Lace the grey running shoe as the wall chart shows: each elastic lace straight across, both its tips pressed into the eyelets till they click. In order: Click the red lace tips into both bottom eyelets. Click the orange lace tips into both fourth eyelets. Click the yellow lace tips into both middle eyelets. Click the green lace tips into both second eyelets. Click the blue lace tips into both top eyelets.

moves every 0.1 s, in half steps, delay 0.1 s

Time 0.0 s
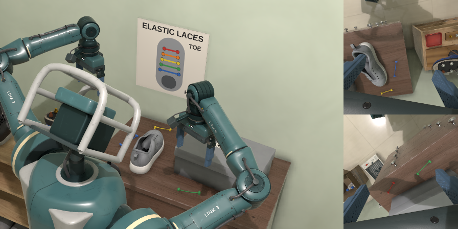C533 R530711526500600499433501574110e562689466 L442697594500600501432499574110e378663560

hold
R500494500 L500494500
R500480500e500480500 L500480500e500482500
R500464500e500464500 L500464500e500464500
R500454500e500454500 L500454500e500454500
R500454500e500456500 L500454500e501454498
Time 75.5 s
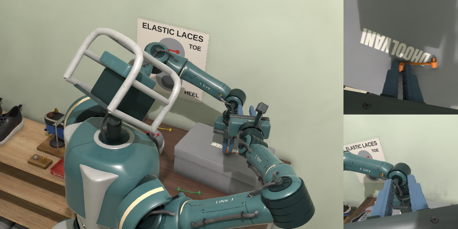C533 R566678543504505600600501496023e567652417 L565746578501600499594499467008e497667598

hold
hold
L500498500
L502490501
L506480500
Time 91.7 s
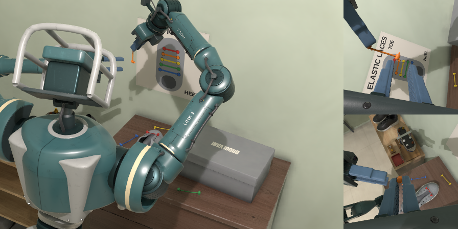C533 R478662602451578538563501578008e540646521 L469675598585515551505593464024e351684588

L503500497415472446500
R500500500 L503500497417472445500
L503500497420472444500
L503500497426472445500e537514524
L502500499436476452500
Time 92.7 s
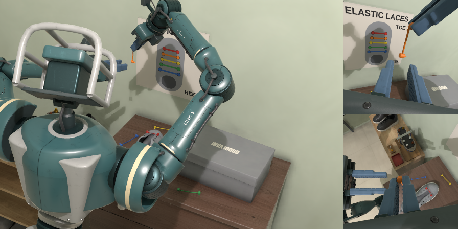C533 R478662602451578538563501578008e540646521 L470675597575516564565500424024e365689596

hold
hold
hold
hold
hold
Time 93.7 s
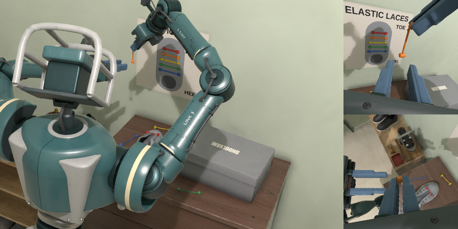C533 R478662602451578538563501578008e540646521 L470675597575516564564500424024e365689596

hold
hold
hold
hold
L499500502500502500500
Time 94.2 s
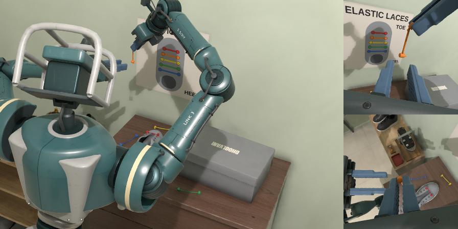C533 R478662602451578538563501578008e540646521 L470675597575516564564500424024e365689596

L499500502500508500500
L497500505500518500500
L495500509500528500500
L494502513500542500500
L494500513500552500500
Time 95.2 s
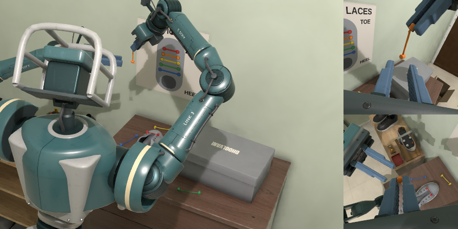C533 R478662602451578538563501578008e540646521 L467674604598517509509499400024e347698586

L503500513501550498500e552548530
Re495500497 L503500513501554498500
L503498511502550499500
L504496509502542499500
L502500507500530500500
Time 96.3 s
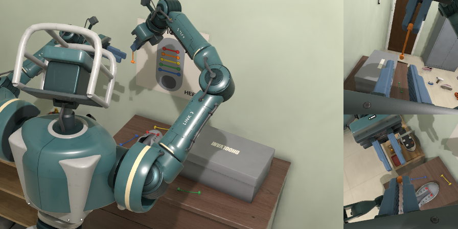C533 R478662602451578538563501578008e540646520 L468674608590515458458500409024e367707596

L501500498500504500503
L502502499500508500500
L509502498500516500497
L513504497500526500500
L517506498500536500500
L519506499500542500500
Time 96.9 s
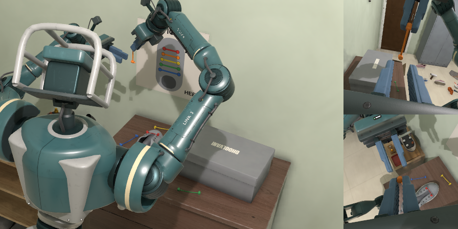C533 R478662602451578538563501578008e540646520 L470675608582515445445500417024e377707599

L520504495500538500500
L519504491502530501497
L516504488502518501500
L514502485500510500497
L511502489
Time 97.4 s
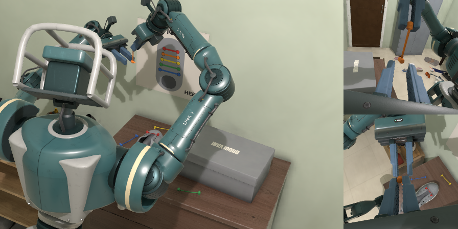C533 R478662602451578538563501578008e540646520 L475676606565516425424500434018e392704601

L508502492
L505502495
L503500497500500500497
hold
L500500500500500500497
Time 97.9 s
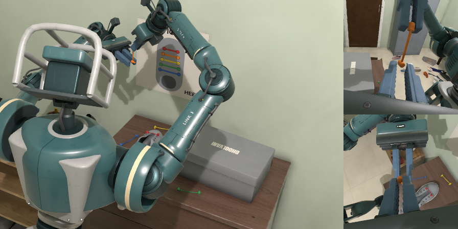C533 R478662602451578538563501578008e540646520 L477676604564516425424500435015e392704601

L500500500
L500500500500500500497
hold
L500500500500500500497
hold
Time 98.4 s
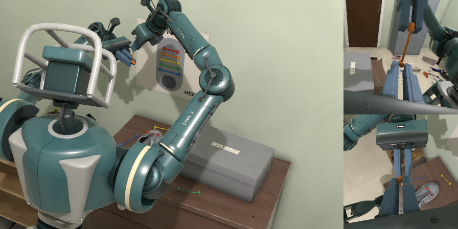C533 R478662602451578538563501578008e540646520 L477676604564516425424500435008e392704601

hold
hold
R502504501 L500504500501498502500
R504512501498502499500 L501510502500496506500
R507528504494504500500 L503522505503490513500
R513544506489504501500 L506536508505484520500
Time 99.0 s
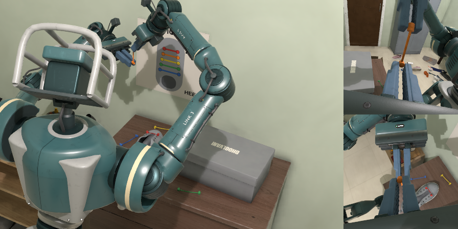C533 R479663602452579538564502577008e540647521 L477677604565518426425498434008e391704601

R520564510483506502500 L508552510507478527500
R526578511481508503500 L509564513508476533500
R524586511479508503500 L511572513506472539500
R525588509479510503500 L512572516504470540500
R525588509479510503500 L510572515502470540500
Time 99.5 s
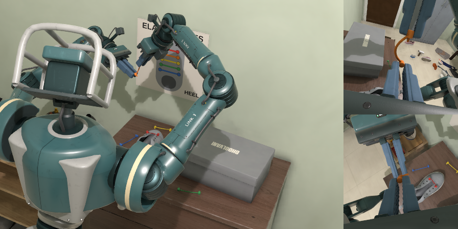C533 R484682605452583528568515571008e544655525 L479693607571542443444483419008e384703600

R526590511479510503500e507532519 L510572515502470540500
R528590512479508503500e505534520 L510572515499470541500
R526588511479508503500e503538521 L510572515497470541500
R526588511478510505500e502542523 L510574515494470540500
R526588511478510505500 L511574513492472539500
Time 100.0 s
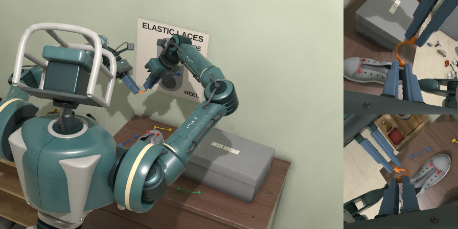C533 R491705607451586515573531561008e545664530 L482712611564566461477467408008e384700601

R526588511479510503500 L513574514490472539500
R526588511479510503500 L513572514488470538500
R526588511479508503500 L511572513486470538500
R526588511480508505500 L509574513484470537500
R525586509480510505500 L511572513482472537500
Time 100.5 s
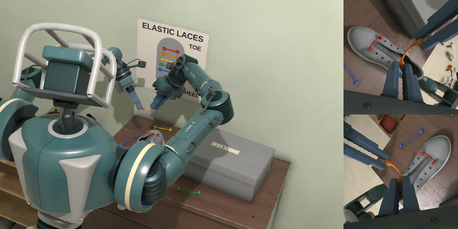C533 R498728610449586502576544547008e543678538 L486732615547582467515455412008e394700601

R523582508481510503500 L511568513481472532500
R521570508483508502500 L510558511485476527500
R517556507487506503500 L504546507486482521500
R511534505493504502500 L503528505493488513500
R506518502496502501500 L503516503496494507500
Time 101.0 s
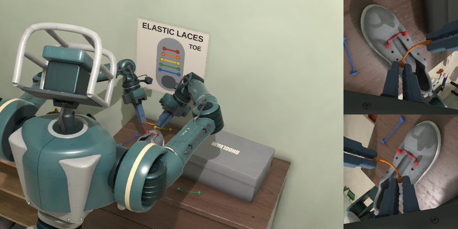C533 R503747612446584493578553534008e538690543 L488747618533586462545450426008e405702600

hold
L500500500
hold
hold
hold
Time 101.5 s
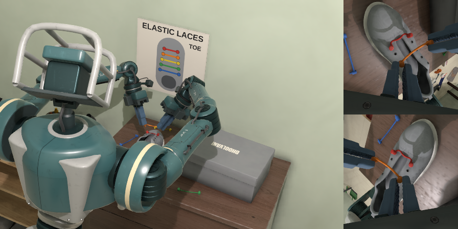C533 R504748613446584492578554533008e538691543 L488748618532587462547451427008e406702600

R500502500 L499502502
R500504500 L499504502500502500500
R500510500 L500510500501506498500
R502516501 L500514500503510497500
R502522501 L500518500503512497500
R500524500 L498520499503512497500
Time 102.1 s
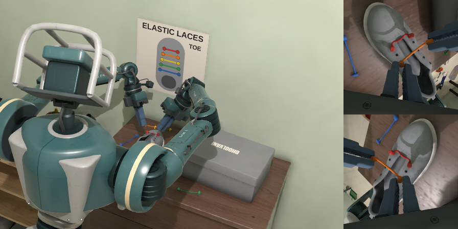C533 R504751613446584492578554533008e537693544 L488750618531587461542451424008e406703600

R498522499 L500520500503510497500
R496520499500502500500 L501518498502508499500
R496514499 L503514497
R499510498 L503510497
R499504498 L501506498
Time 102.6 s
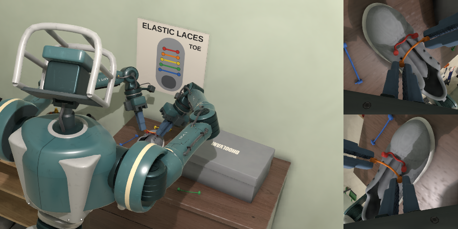C533 R503756612446584492578554532008e538695543 L488755618530587461536451420008e408705599

R498502499
hold
hold
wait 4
L502502501
R499502498
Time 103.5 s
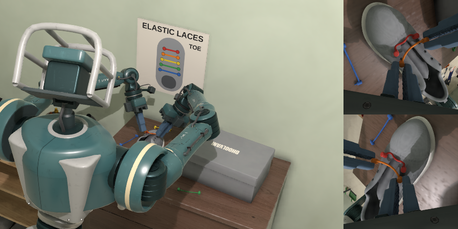C533 R503756612446584492578554532008e538695543 L488755618530587461536452420008e407706599

R499504498 L502504499
R498506499 L501506496
R496506499 L501508496
R496508499 L501508496
R496506499 L501510496
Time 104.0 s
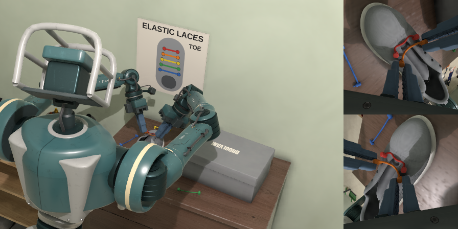C533 R502757612446584493578554532008e538695543 L489756617530587461536452420008e408706599

R496506499 L503512495
L503514495
L503514495
hold
L501510496
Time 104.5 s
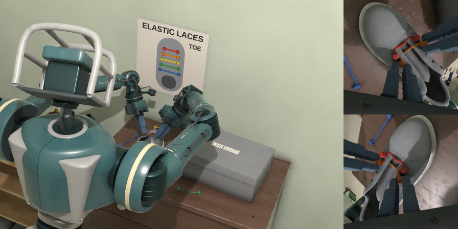C533 R502757612446584493578553532008e538695543 L489757617531587461536452420008e408707599

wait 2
R496506499
hold
R494508498
R494510498 L501508496
R492512498
R493514496 L501506498
hold
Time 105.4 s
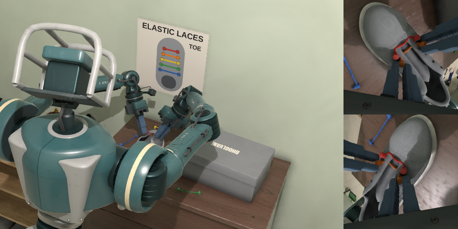C533 R502758612446584493578553532008e538696543 L489757617530587461536452420008e408707599

R495510497
hold
hold
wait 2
R496506499 L501504498
R499504498 L501502498
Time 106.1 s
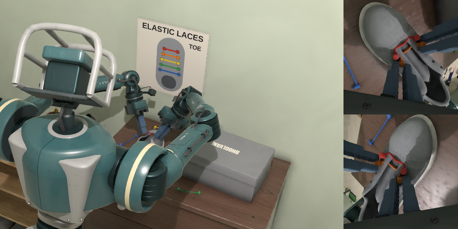C533 R502758612446584493578553532008e538696543 L489757617530587461536452420008e408707599

R501502498 L498500499
R500500500
hold
hold
R502500501500500500505 L500500500500500500505
hold
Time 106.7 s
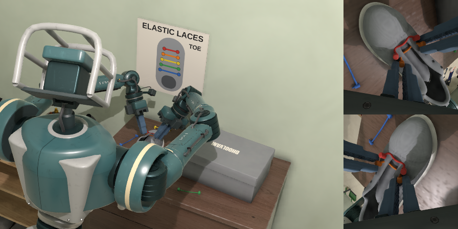C533 R502758612446584492578554532008e538696543 L489757617530587461536451420009e408707599

hold
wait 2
R500498500 L499498502
R502494501 L499494504
R506484502e499486502 L497484505
R510476503 L494474507
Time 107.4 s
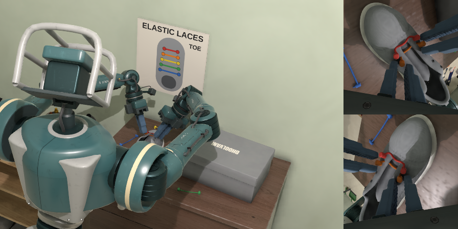C533 R502757612446584492578554532013e538695543 L489756617530587461536451420013e408706599

R510468503 L494466509
R510466503 L494466507
R508472502 L497472505
R504484501 L498484501
L500494500
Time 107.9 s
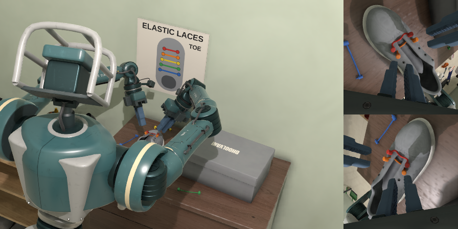C533 R504750612446584493578554532013e538691543 L487749619530587461536452420013e407702600

L500498500
hold
hold
R502498494502498499511 L497498497502502499511
R503492488505496497500 L491492494505504497500
R507478473512492495500 L477480486510510494500
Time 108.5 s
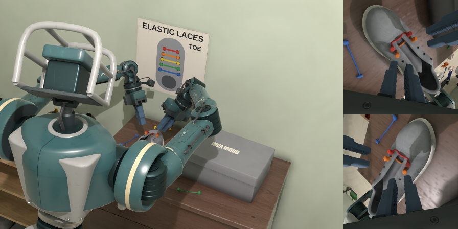C533 R505749612446584493578553534018e540690542 L487748618530587461535452419020e405702600

R510466455519488493500 L462468480517516492500
R514452433526482488500 L446454469526524488500
R516442415533476486500e577432405 L436444462531530485500
R516436407537472487500e572436391 L429440456532534482500e394470493
R517434405539472487500 L427438454532534482500
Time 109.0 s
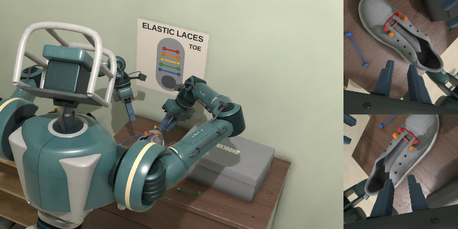C533 R508738596455589505575535556024e559675521 L474737611533591474514468406024e382697601

R518434408537472487500 L427438456532534480500
R519438412534474488500 L430442459530532481500
R516448426530478489500 L441450466525528484500
R511460443523482492500 L454460471518522486500
R507474465514488495500 L472476482511516490500
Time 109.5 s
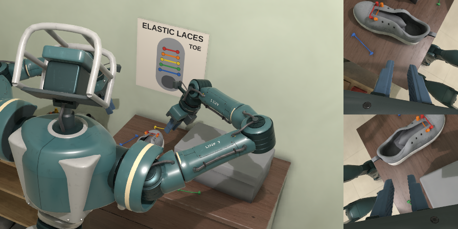C533 R512723574461589525563506578024e570670493 L457722600543589488484495401024e360693594

R505486483507494498500 L486488492505508495500
L497496497
R501500498500498500500
L500500500
hold
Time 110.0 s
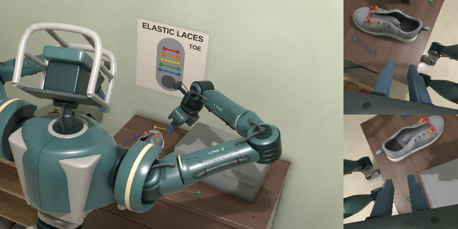C533 R513720570462588527559501581024e571671490 L454720598546588490478500402024e357692592

hold
B501504508
B502511522
B503519538
B503526551
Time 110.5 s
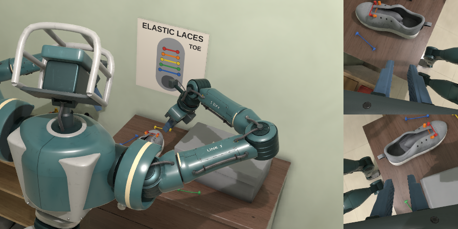C533 R505720576460588525554501584024e567671500 L445720601546589492484499401024e348692590

R498500501 B504530561
B504533567
B504533568
B504532564
B504528556
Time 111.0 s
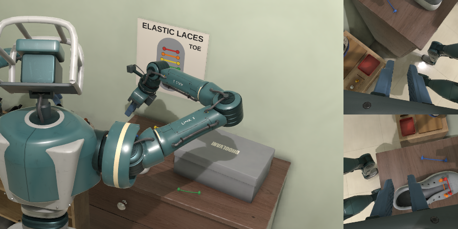C533 R468720597455588515533501594024e546671537 L403720607547588503508499400024e312692573

B503522544
B502514530
B501507515
hold
hold
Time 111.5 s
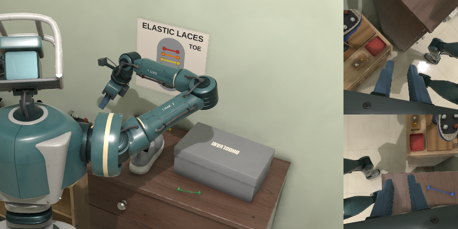C533 R451720603454588510524501597024e535671551 L386720606546588508517499402024e299693564

hold
hold
hold
R503504503501496498500 L500500500501502498500
R510508509499492496500 L502500499502506494500
R523520523498480491500 L507504498501516488500
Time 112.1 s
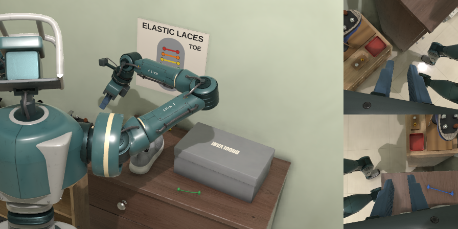C533 R452721603455589510522501597024e535671551 L386720606547588507516499401024e298693564

R537534539500466485500 L510506494501526480500
R552548555499450479500 L512508493499536471500
R562556564501440473500 L515508491497544466500
R568562570506434470500 L517510490494548461500
R572564573510430470500e455514552 L520510489492550461500
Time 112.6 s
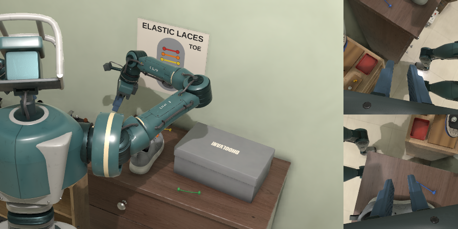C533 R464732616470595494483500598024e527675563 L389722604566575489486498401024e298701563

R574566573512430470500e457514544 L520510487490552460500
R573564575516430471500 L522510487486552461500
R575566576519430474500 L522512489481552464500
R575564576523430477500 L522510489478550467500
R573562575525430482500 L520510487477550469500
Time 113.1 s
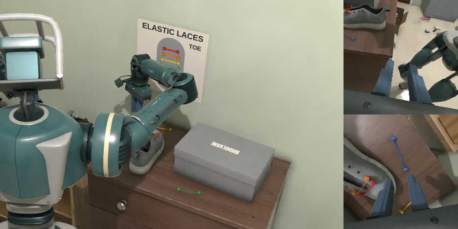C533 R484749636498600497427500569024e519682572 L394724601573545448442499418024e310713572

R570558572527434484500 L520508487476548473500
R558550563524444488500 L517508490477540477500
R547540550519456491500 L512506493481532485500
R529524532514472493500 L506504493488520491500
R516512517509486496500 L505502497493510496500
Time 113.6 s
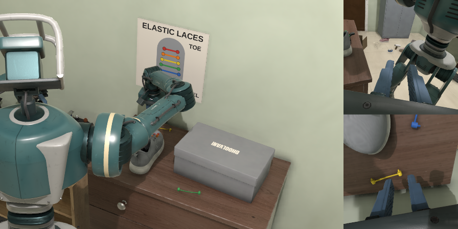C533 R499762651505598516403501525024e519690573 L398726599554518418417500445024e328720581

R504504507504494499500
R501502502 L500500500500502500500
hold
hold
hold
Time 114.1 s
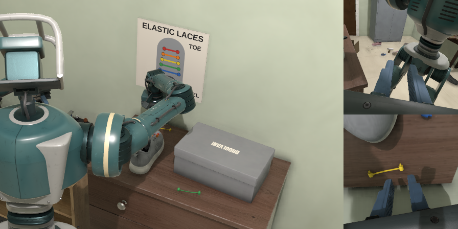C533 R500763653505598520402501521024e519690573 L399727599552516416415500447024e329721581

hold
R500502500500500500497
R499508502
R499518504500500500497
R498528506
R498534508500498500500
R498538508
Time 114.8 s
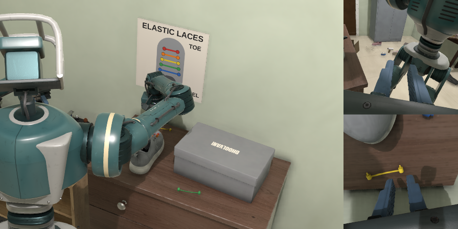C533 R500767654505598519402501521020e518693574 L399726599552516416415500447024e329720581

R498534506
R499528504502500501503
R499518504
R501514502500500500497
hold
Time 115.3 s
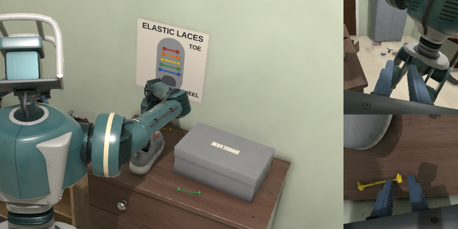C533 R500775655505598520402501520023e516697575 L399726599552516416415500447024e329720581

hold
R500500500
R500500500500500500497
hold
R500500500500500500497
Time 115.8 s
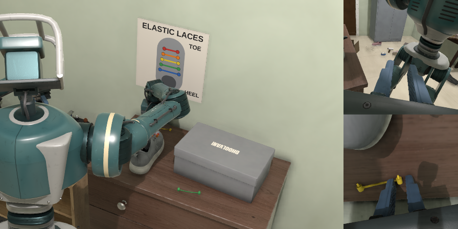C533 R500775655505598520402501520017e515697575 L399727599552516416415500447024e329720581

hold
R500500500500500500497
hold
R500500500500500500497
hold
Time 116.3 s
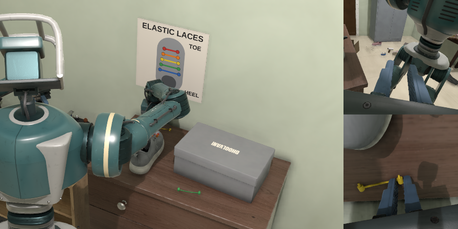C533 R500775655505598520402501520009e515698575 L399727599552516416415500447024e329720581

R500500500500500500497
hold
hold
hold
hold
R502496499
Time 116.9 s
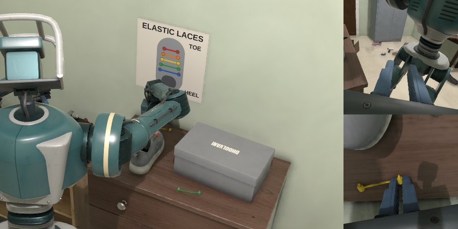C533 R500775655505598520402501520008e515698575 L399726599552516416415500447024e329720581

R506490500e502488499
R511482499
R515474498
R520468495
R526462495
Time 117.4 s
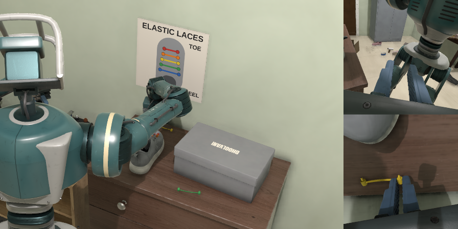C533 R503770655505598520402501520008e518694574 L399727599552516416415500447024e329720581

R531462492
R535464493
R537468491
R533470492
R527470491500502500500
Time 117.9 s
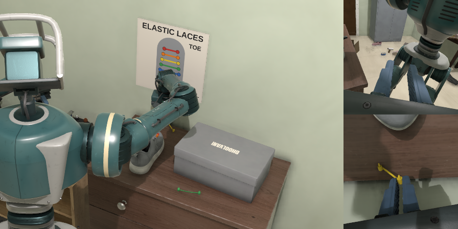C533 R512761653505598520402501520008e523690570 L399727599552516416415500447024e329720581

R515466490500510500500
R501462488500518500500
R480456482498530499500
R463452476498544499500
R449450468500558500500
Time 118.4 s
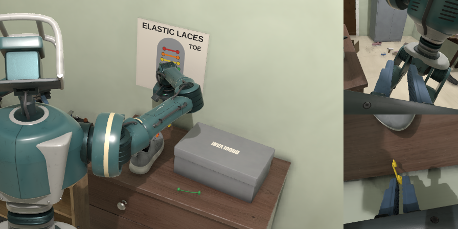C533 R510750648509598518409501541008e525684567 L399727599552516416415500447024e329720581

R437452463499568502500e487456501
R430454461498574501500
R426456460498576501500
R424458459499578502500
R424460459499578502500
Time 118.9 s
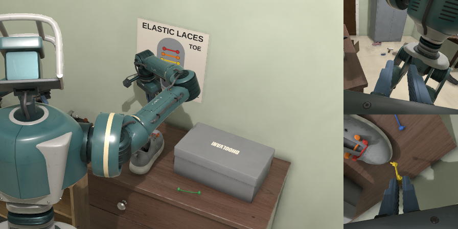C533 R492738638517598509453500588008e520674569 L399727599552516416415500447024e329721581

R424462459499578502500
R424464459499580502500
R424464459499580502500e459466514
R424468459499580502500
R423468461499580502500 L500502500
